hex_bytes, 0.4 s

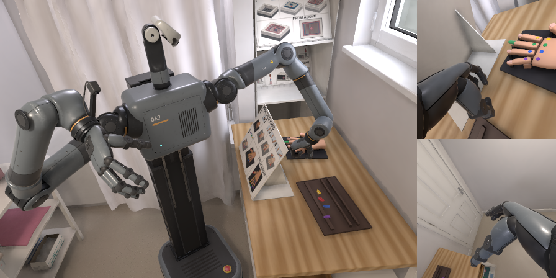R -189 377 484, 79 59 15, 2 22 -98, 96, tips 17 -13 122, 29 106 123, 6 107 125, -18 107 121. L 353 868 1055, 13 99 -5, 83 -14 -53, 18, tips 17 -23 108, 26 -70 109, 6 -44 74, -13 -40 66. Base. Camera 953, -6 56 83, 99 11 0

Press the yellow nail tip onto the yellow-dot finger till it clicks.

800800800800800800000800800800800800800800800800800800800497B1388E8EC766C01D18800800800800800800800800800800800800800800800
